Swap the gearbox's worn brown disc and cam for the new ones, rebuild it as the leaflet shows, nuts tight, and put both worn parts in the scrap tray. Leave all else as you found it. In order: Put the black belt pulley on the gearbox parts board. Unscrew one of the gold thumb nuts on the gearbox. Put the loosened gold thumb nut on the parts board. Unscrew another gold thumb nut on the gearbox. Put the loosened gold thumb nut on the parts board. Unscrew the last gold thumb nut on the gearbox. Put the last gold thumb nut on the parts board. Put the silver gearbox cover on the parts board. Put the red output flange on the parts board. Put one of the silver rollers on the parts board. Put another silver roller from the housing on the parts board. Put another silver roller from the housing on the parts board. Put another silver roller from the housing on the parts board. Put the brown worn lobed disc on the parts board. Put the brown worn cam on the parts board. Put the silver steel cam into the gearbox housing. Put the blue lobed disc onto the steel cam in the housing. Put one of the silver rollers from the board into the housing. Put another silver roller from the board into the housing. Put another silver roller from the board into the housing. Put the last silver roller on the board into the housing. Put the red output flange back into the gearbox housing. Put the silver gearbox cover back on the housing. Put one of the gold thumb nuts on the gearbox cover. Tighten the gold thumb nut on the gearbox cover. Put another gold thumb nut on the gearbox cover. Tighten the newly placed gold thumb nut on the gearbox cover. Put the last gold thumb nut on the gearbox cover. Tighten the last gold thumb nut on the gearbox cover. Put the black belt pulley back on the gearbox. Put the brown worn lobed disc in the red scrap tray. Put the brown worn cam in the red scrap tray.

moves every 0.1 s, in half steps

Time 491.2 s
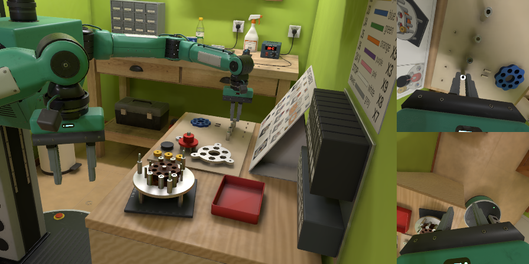C523 R447580377500600500404500474046e364551344 L544615546500600500401500514012e479559614

L500498500500500500512
hold
hold
hold
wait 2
L499482503499500498500
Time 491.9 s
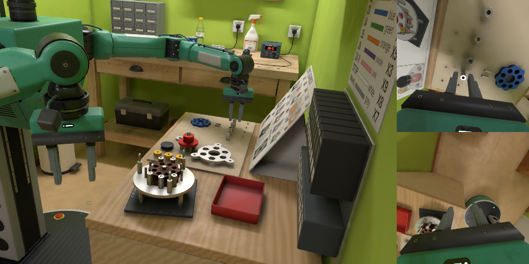C523 R447580377500600500404500474046e364551344 L544615546500600500401500514024e479559613

L496462501
L494440494
L487432481500500500506
L477444457
L466468437500498500507
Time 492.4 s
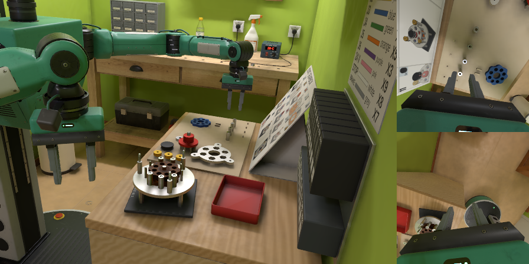C523 R447580377500600500404500474046e364551344 L541601540501600500401501514035e480554612

L461482427e520490464
L458486425500498500505
L459486427
L459484427500500500505
L458484425500498500500
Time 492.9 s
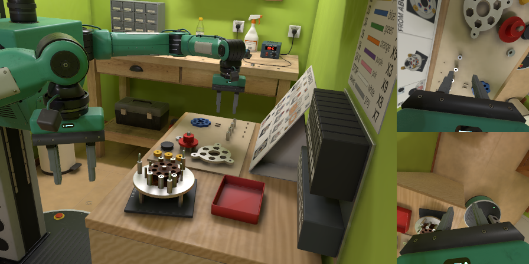C523 R447580377500600500404500474046e364552344 L530597520501600500401501513045e485552602

L459484427500498500505e517490450
Re502496499 L459486427
L461486427498498501505e516494446
Re500488500 L461484427498498501500
L459490427501498502505
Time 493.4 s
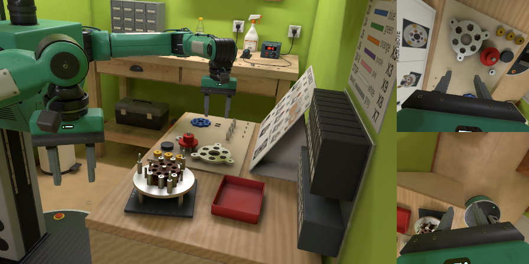C523 R447580377500600500404500474046e364552344 L520594500501600500401500511060e489550589

L460482425
L459488427500500500505
L461484427498498501500
L461482427498498501505
L459482427
